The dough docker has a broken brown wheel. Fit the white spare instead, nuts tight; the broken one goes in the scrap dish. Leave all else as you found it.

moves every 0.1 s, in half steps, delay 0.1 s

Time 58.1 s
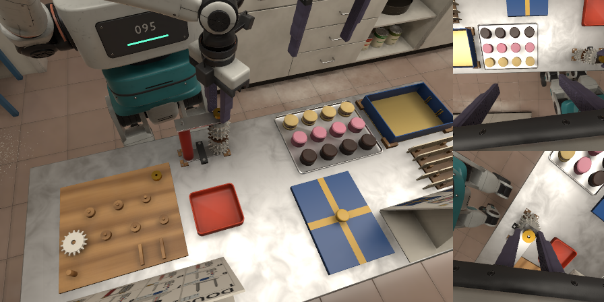C560 R498635350500600500568500426025e425549348 L554604375500600500408500461128e561559446

hold
R500500500500500500500
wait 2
R500500500500452500500
R500500500500404502500
R500500500500386502500
R500500502500386500500
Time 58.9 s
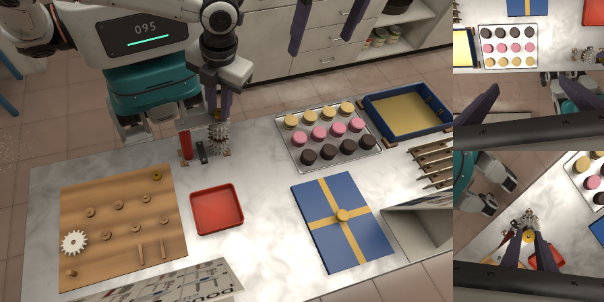C560 R498635349499600500594501465025e425554342 L554604375500600500408500461128e561559446

R500500502500386500500
R500500500500386500500
R500500500502386500500e498528474
R500500500502386500500
R500500500500386500500
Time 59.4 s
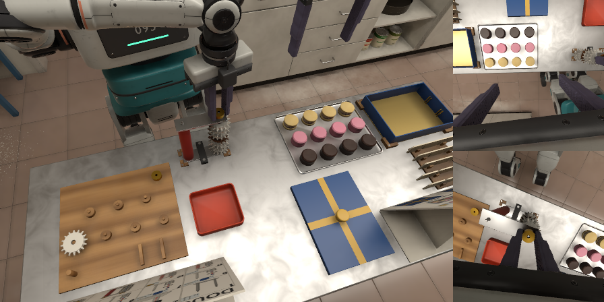C560 R498635349500600500574500567025e425562334 L554604375500600500408500461128e561560446

R500500500500386500500
R500500500500386500500
R500500500500386500500
R500500500500386500500
R500500500500384500500e504522488
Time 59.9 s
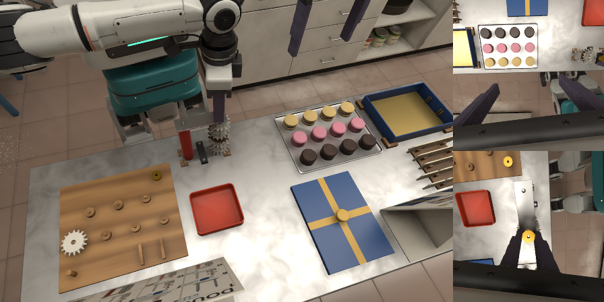C560 R498635350500600500475500597025e426571328 L554604375500600500408500461128e561560446

R500500500500384500500
R500500500500386500500
R500500500500386500500
R500500502500386500500
R500500502500386500500
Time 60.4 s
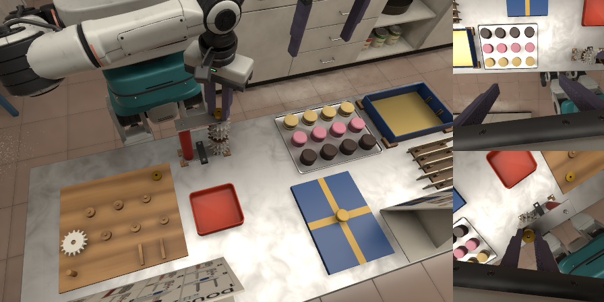C560 R498635350500600500403500523025e428578325 L554604375500600500408500461128e561560446

R500500500500386500500
R500500500500386500500
R500500502500384500500e504514496
R500500502500384500500
R500500500500394500515e500506498
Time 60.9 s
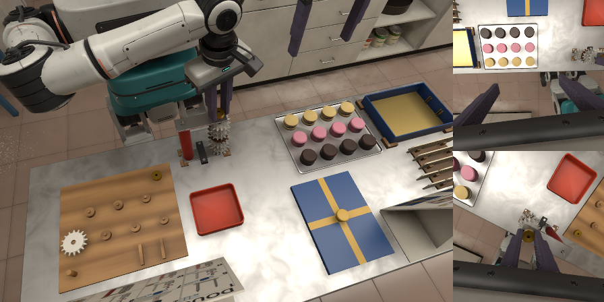C560 R498635350500600500435500424025e429583324 L554604375500600500408500461128e561559446

R500500500500434500510
hold
hold
R500500500500500500500
hold
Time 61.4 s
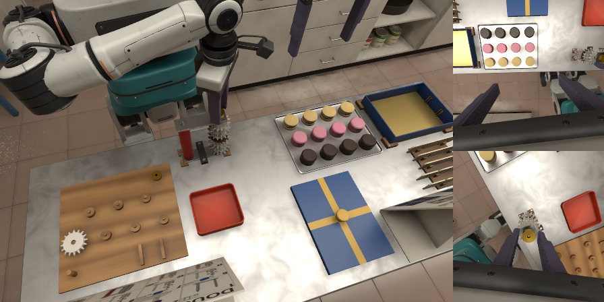C560 R498635350500600500470500405035e430583324 L554604375500600500408500461128e561560446

R500500500500508500500
R500500500500548500500
R500500500500592500500
R500500500500612500500
R500500500500614500500e490470508
